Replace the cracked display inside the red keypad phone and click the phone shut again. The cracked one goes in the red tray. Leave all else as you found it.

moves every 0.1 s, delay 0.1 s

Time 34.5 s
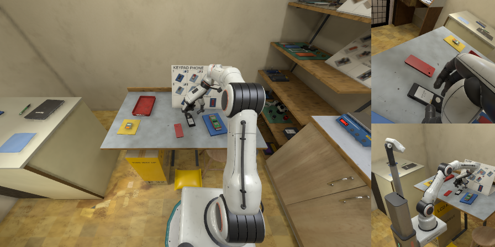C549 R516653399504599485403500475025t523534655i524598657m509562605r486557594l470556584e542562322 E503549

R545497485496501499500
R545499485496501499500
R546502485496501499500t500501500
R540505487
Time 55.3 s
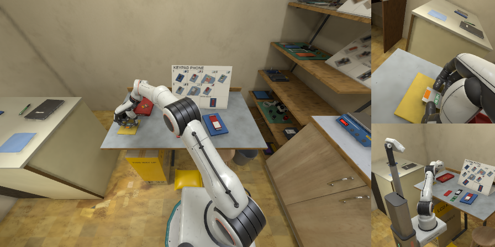C549 R406664383499598478400500506016t525540655i525593656m509562605r486557593l470556584e498576319 E503549

Rt499499499i500498499
Rt500502498i501497498m500500496r500501496l500500497
Rt500505498i501494498r500500496l501501496
Rm500500495r500500496
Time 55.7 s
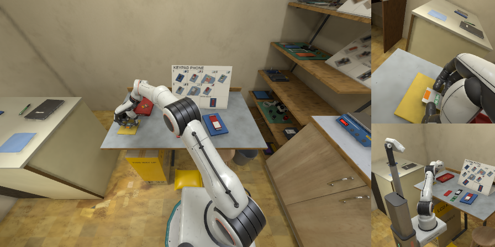C549 R406664383499598478400500506017t524539654i525592656m509562603r486558591l469556583e498576319 E503549

Rm500500495r500500496l501501496
Rr500501496
Rm500500496r500501496l501501497
Rm500500496r500501496l500501497
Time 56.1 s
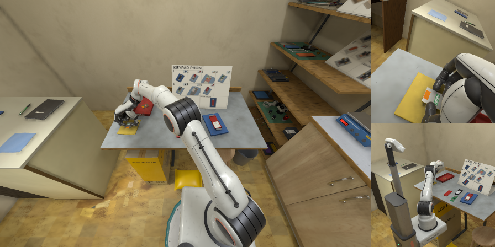C549 R406664383499598478400500506017t524539655i525592656m509562597r486558586l470557578e498576319 E503549

hold
R501497499m500500496r500501496l500501497
R501494499m500500496r500501496l500501497
R501487499500499501500
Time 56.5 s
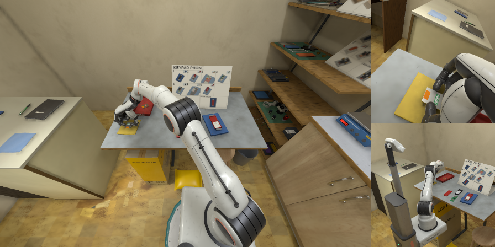C549 R406664383499598478400500506017t524539655i525592656m509562593r486559582l469558574e498576319 E503549

R503480499m500501497r499502498l500501498
R514475500500499500500
R526473501
R539480502499498500500
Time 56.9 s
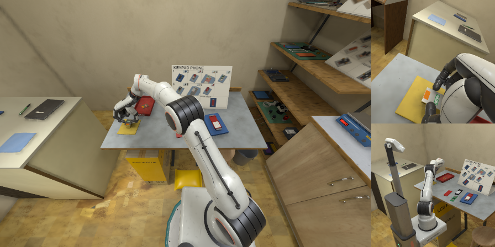C549 R409655383498598478400499504017t524539655i525592656m509563589r486560580l469560572e500573318 E503549

R548488503
R553495504499497499500
R555497503499497499500
R554499503499497499500
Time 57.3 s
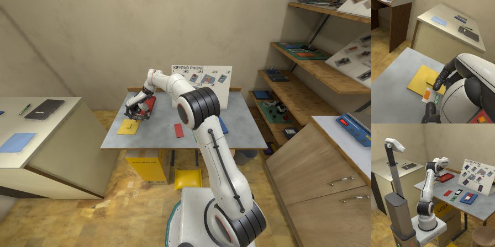C549 R430651385499598478400499501017t524539655i525592656m509563589r485561580l469560572e510564316 E503549

R554499503499496499500
R555500503499496499500
R555501503499496499500
R556501503499496498500
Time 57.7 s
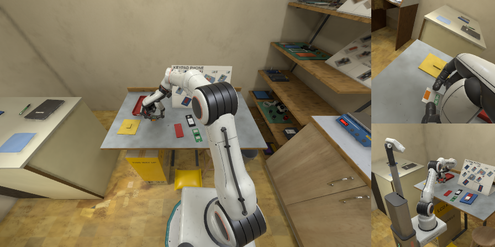C549 R453651387499598478400498497017t524539655i525592656m509563589r485561580l469560572e519559314 E503549

R554499502499496498500
R553499503499496499500
R554499504499496499500
R553499504499496499500
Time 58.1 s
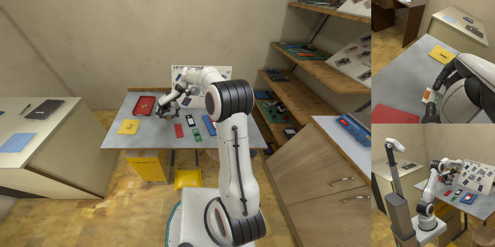C549 R476651389500598479400498491017t524539655i525592656m509563589r485561580l469560572e528556314 E503549

R553500503499496499500
R553500503499496498500
R552499504499496498500
R553499504499497499500
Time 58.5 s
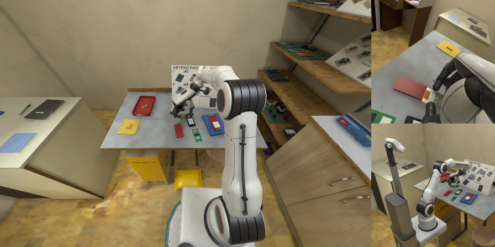C549 R499651390502598479401499486017t524539655i525592656m509563589r485561580l469560572e536556316 E503549

R554500504499497499500
R554501504499497499500
R552501505499497499500
R553501505499497499500
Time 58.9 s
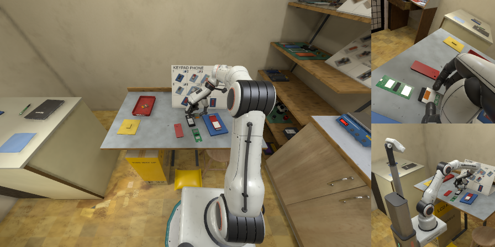C549 R521651393502598479402498482017t524539655i525592656m509563589r485561580l469560572e544558318 E503549

R552501504499497499500
R549506502499497498500
R543511501
R529513500
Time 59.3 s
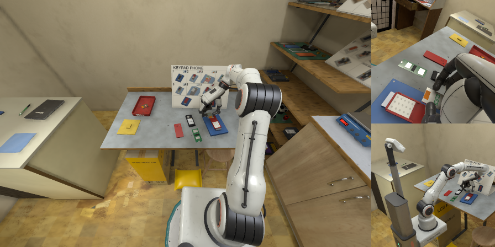C549 R543653394504598479402499479017t524539655i525592656m509563589r485561580l469560572e552563322 E503549

R515513499500499499500
R505510499
R501506498
R500502498
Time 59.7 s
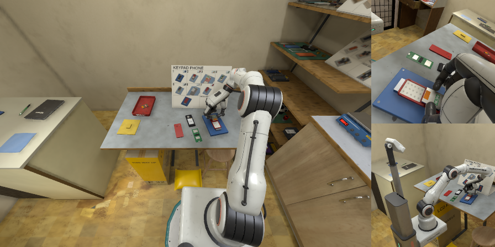C549 R549658394504598478402499478017t524539655i525592656m509563589r485561580l469560572e555566324 E503549

R500500499
R500500499
hold
hold
hold
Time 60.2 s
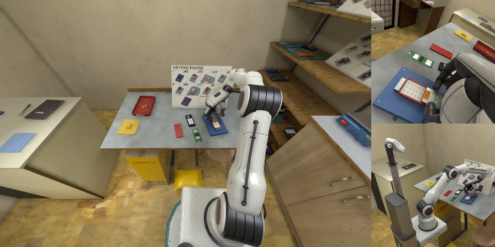C549 R549658394505598478403500478017t524539655i525592656m509563589r485561580l469560572e555566324 E503549

hold
hold
hold
R499500499
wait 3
R499502499500499500500
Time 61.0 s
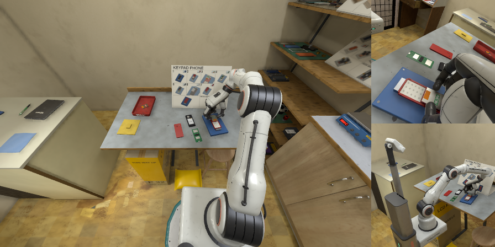C549 R548658394505598478403500478017t524539655i525592656m509563589r485561580l469560572e555566324 E503549

R498505499
R498505500
R500504500
hold
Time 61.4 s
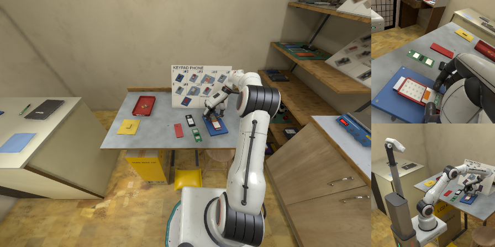C549 R548660394505597478403500477017t524539655i525591656m509563589r485561580l469560572e555567325 E503549

hold
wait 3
Rt500503499i500497499
R500498498t501500500i500499500
Rt500499500i500501500
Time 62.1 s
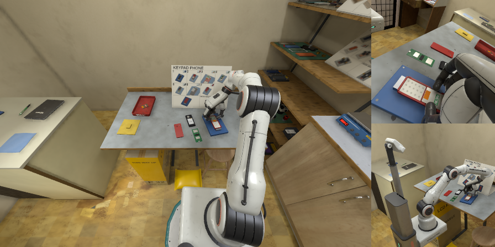C549 R548661394505597478403500477017t524539655i525592656m509563589r485561580l469560572e555567325 E503549

Rt500498500i500502500
Rt499497500i500503500
Rt499497500i499506500m500499506r500500504l501498504
Rm500498510r500498505l500498504
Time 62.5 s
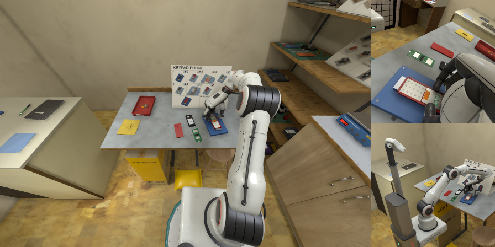C549 R548661394505597478403500477021t524536655i525594656m509563589r485561580l469560572e555567325 E503549

Rm500497511r500497510l501497508
Rm500500509l500499505
Rm500501506r500500505l500500505
R500498499m500501504r500500503l500500502
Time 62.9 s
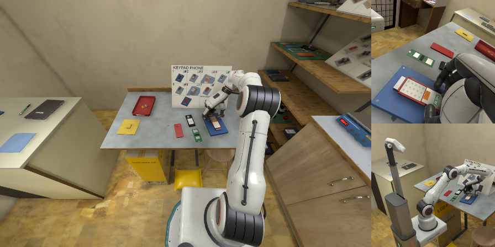C549 R548661394505597478403500477024t523535655i524598656m509561602r486557590l469557580e555567325 E503549

R500492499r500500503l501500502
R499484497m500500502l501500502
R491480490r500499502l501500502
R482481481l500499502
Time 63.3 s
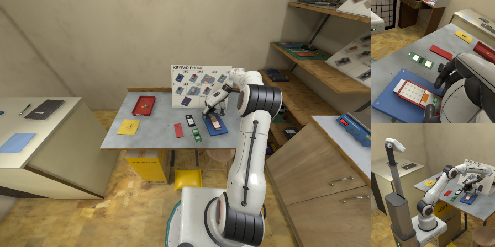C549 R547656393505598479403500477024t523535655i524598656m509561605r486558593l469557583e555565323 E503549

R474485473r500500501
R470490468l501499501
R466495465
R465499465
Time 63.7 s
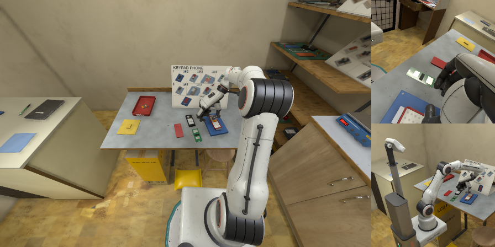C549 R535651382506598479403500477024t523535655i524598656m509562606r486557594l470556585e549555313 E503549

R465505465
R467510468
R476519476
R487525486500501501500
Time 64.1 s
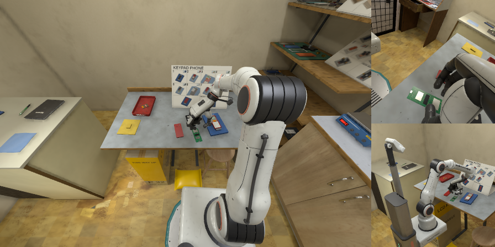C549 R521654368506597479403501477024t523535655i524598656m509562606r486557594l470555585e544547303 E503549

R495525493
R500519497
R501511499
R501506499500500501500
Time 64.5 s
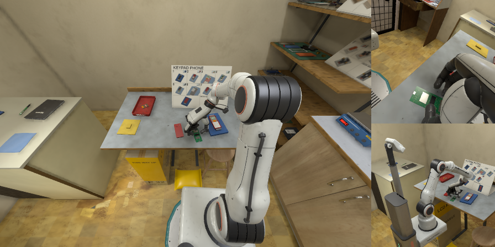C549 R518664365505597478403500477024t523535655i524598656m509562606r486557594l470555585e543548304 E503549

R501502500
R501501500
hold
hold
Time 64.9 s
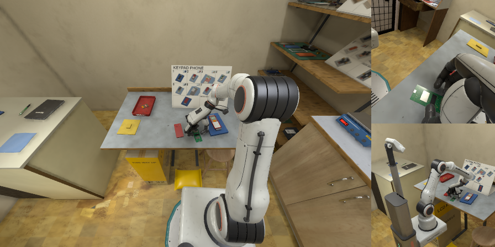C549 R519666366505597478403500477024t523535655i524598656m509562606r486557594l470555585e543549305 E503549

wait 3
R501503499
R502506500
R501506500
R501504499
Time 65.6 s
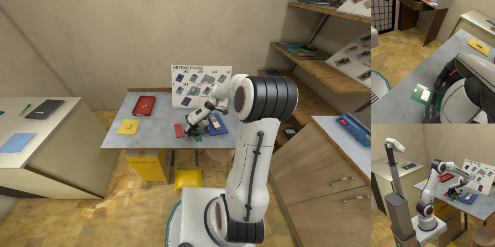C549 R519667366505597478403500477024t523535655i524598656m509562606r486557594l470555585e543549306 E503549

R500502499
Rt500503500i500497500
Rt501505500i501495500
hold
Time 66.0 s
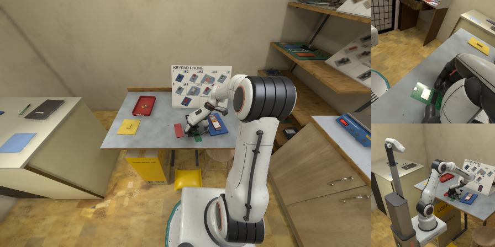C549 R519668366505597478403500477022t524536654i524597656m509562606r486557594l470555585e543549307 E503549

Rt500504500i500495500
Rt500499500i500499500m500500499
Rt500502499i500497499m500500496r500500497l500500497
Rm500499495r500500496l500500496
R501500498t500504499i501496499m500500495r500500496l501500496
R501498498m500500495r500500496l501501496
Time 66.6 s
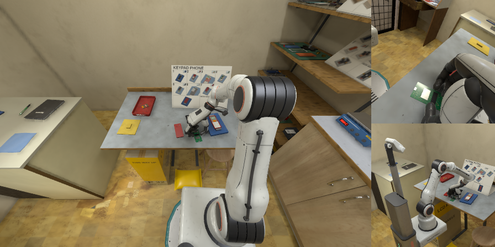C549 R519668366505597478403499477019t524537654i524594656m509561602r486557592l470556582e543549307 E503549

R501495499m500500495r500500496l501501496
R501489499t500503499m500500496r500501496
R501483499t500502499i500498499m500501497r500501496l500501498
R502475500r500502498
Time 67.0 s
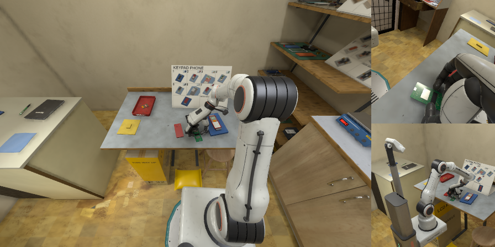C549 R519666366505597478403500477019t524537654i525594656m509561596r486557587l470557578e543549305 E503549

R504469503m500501500
R514472510m500500501r500501500l500500501
R525479517
R534488523t500503499i500497499
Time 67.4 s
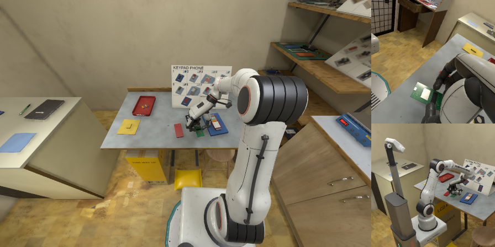C549 R522654368505598479403500477020t524537654i524594656m509562595r486559585l470557577e544547302 E503549

R538495526
R540500527t500504499i500496499m500500499r499500499l500500499
R539503526i501496499m500501498r499501498l500501498
R533506521m500501497r500501497
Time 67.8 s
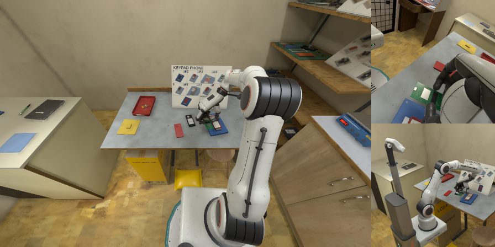C549 R537651379504598478403499477020t524537654i524594656m509562596r486559585l469557577e550553310 E503549

R527510517l501501498
R518512511m500500498r500501498
R509513506
R503510502
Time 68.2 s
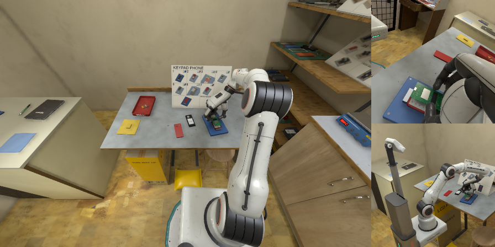C549 R549655387504597478403499478020t524537654i525594657m509563593r486560582l469559575e555560318 E503549

R501505500t501503500i500497499
R501502500m500500502r500499502l500499501
Rm500499503r500499503l500499502
Rm500499504l501499503
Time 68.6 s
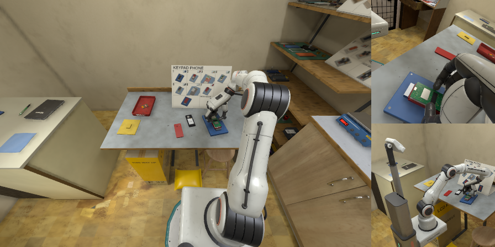C549 R550658388504597478403499477020t524537655i524594657m509563592r486560582l469558575e555562320 E503549

R500500499t500503499r500500502
hold
hold
hold
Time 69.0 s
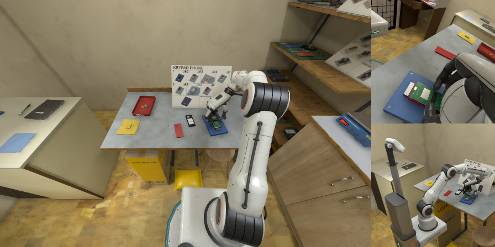C549 R550658388505597478403500477019t524537655i524594657m509562596r486559585l470557577e555562320 E503549

R500501499502499500500
R499502499503499501500
R500503498
R501504499501500500500
hold
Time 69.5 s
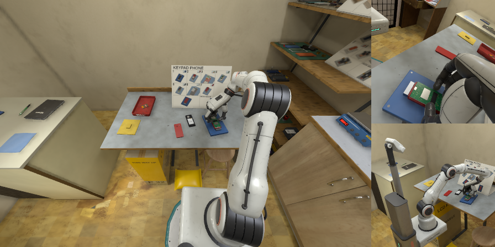C549 R550659388504598481403499476019t524537655i524594657m509562596r486559585l470557577e555561319 E503549

R500500499
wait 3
R500499499t499501499i500499499
Rt501500500i500499500
Rt500499500i500501500
Rt500498500i500502500
Rt500497500i500503500
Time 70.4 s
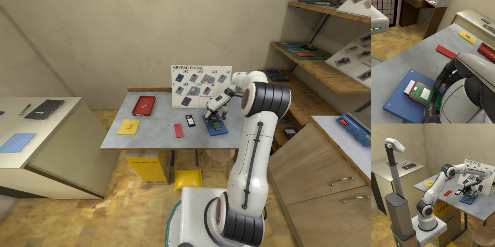C549 R550660388504598481403500476020t525537655i524594657m509562596r486559585l470557577e555561319 E503549

Rt500498500i500503500
Rt500499500m500500505r500500503l500499502
Rt499500500m500500507l500498505
Rm500500507r500501504l500498506
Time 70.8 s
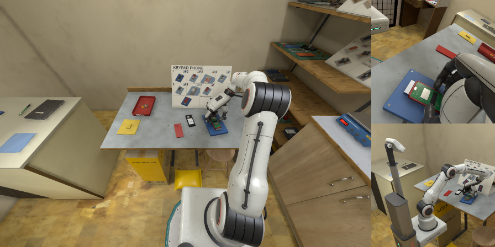C549 R550660388504598481403500476024t525535655i524597657m509562597r486559586l470557578e555561319 E503549

Rm500500504r500500503l501499503
R500497499t499499500i499502500m500500502r500500503l500500502
R500491499t499497500i499504500l500500501
R497484499m500500501r500499502
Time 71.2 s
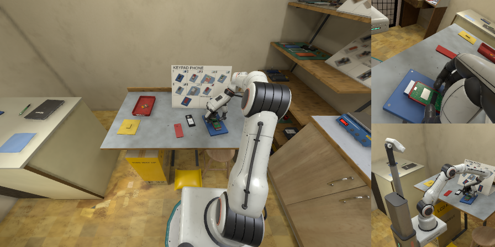C549 R550660388504598481403500476024t524535655i524598657m509562604r486559591l470555583e555561319 E503549

R487481502t500498500
R476483506501500500500
R465489510r500499501
R457494512501500501500
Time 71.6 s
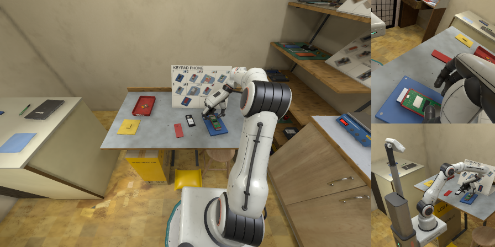C549 R544653390504598482403500477029t523532655i523602657m509562605r486558593l470555584e553559318 E503549

R453498513r500499501
R453499513502500501500
R455503513
R459508511502501501500
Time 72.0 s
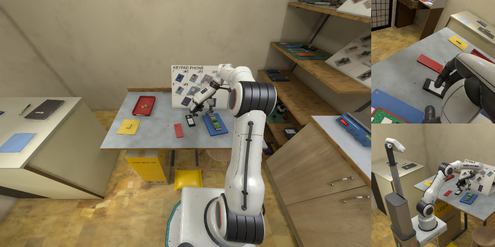C549 R525651396504598482403500476029t523532655i523602657m509562605r486557594l470555584e545561320 E503549

R468518508502501501500
R479524505
R491523502
R498518501
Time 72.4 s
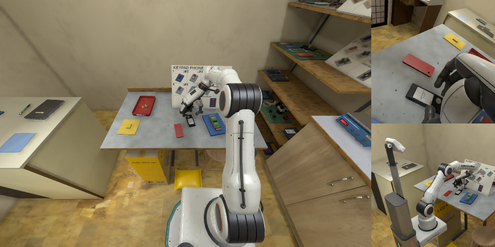C549 R510658400504598483403500477029t523532655i523602657m509562605r486557594l470555584e540565324 E503549

R502511500
R501506499
R501502500
R501501500
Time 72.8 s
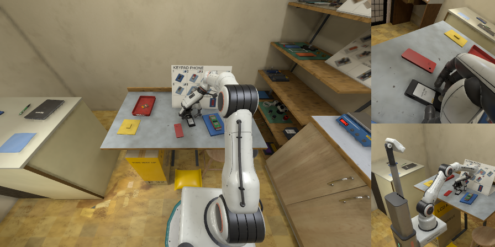C549 R509664400503599484403500477029t523532655i523602657m509562605r486557594l470555584e540566326 E503549

R501500500501500500500
hold
hold
hold
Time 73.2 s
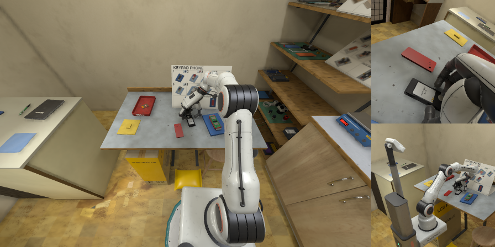C549 R510665401504599485403500477029t523532655i523602657m509562605r486557594l470555584e540566326 E503549

hold
R497498498500499500500
R494498498500498500500
hold
R499500499
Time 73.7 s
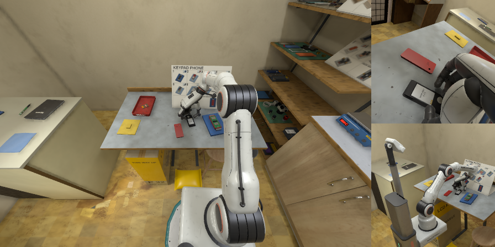C549 R508664400504599485403500475029t523532655i523602657m509562605r486557594l470555584e539566326 E503549

hold
hold
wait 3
R502504499
R503508498
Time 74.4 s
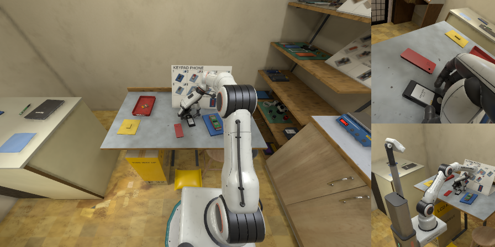C549 R508665400504599485403500475029t523532655i523602657m509562605r486557594l470555584e539567326 E503549

R502509498
R501506498
hold
hold
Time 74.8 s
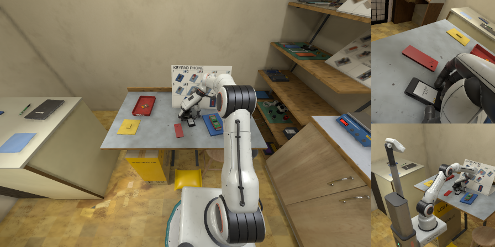C549 R508668400504599485403500475029t523532655i523601656m509562605r486557594l470555584e539567327 E503549

R501501499t501505500i501497500
Rt501508500i501492500
Ri501490500
Ri500495500
Rt500501499i500499499
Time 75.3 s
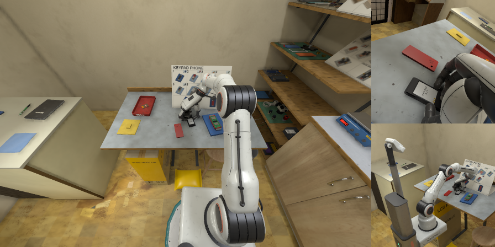C549 R508668400504599485403500475022t524536655i524597657m509562605r486557594l470555584e539567327 E503549

Rt500505498i501496498m500500497r500500497l501501498
Rt500503498i501497498m500500495r500500496l501501497
Rt500504499r500500496l501501496
R501498499i500496499m500500496r500501496
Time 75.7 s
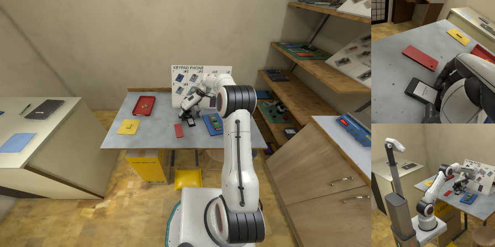C549 R508668400504599485403500475022t524536654i524597656m509562602r486557591l470556582e539567327 E503549

R501495499
R501489499t500504499m500500497r499501497l500501498
R501481499t501505499i501495499m500500497r499501497l500501498
R503471498
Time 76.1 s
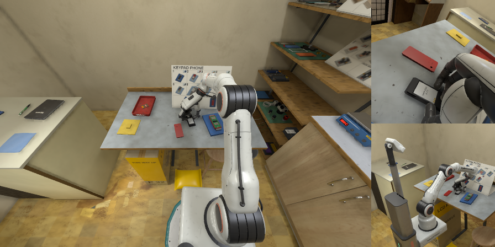C549 R508666400504599485403500475021t524537655i524596656m509562598r486558587l470557579e539567326 E503549

R508467497t501506498i501494498m500501497r500501497l500500498
R523472494t500507498i501494498m500501497l500500498
R538481491t500508498i501493498m500501497r500501497l500501497
R546489489t500509497m500500497r500501497
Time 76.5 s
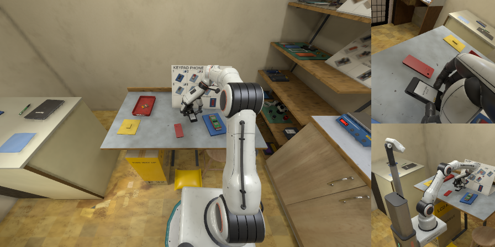C549 R513654399504599486403500475020t524537655i524595656m509563594r486559584l469557577e541562322 E503549

R549495488i501492498l500501498
R548499488t501510496m500501498r500501498l500501498
R547502489
R543505491m500501498r500501498
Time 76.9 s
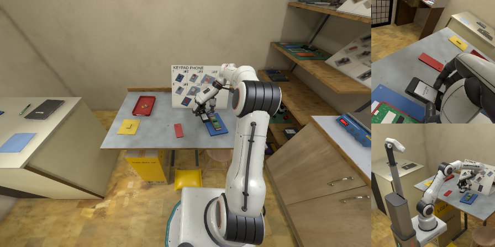C549 R533651395503599486403499476020t524538655i524595656m509563591r486560581l469559574e549559318 E503549

R535509492
R525512494
R513512497
R506509498
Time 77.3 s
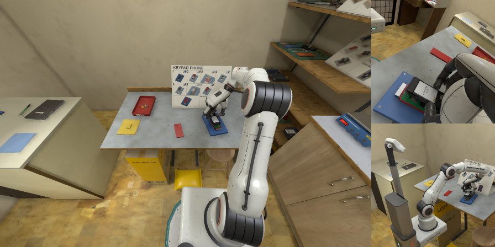C549 R548654392503599485403499476020t524538655i524595656m509564589r486560580l469559573e554560318 E503549

R502505499
R500502499
R499501498
hold
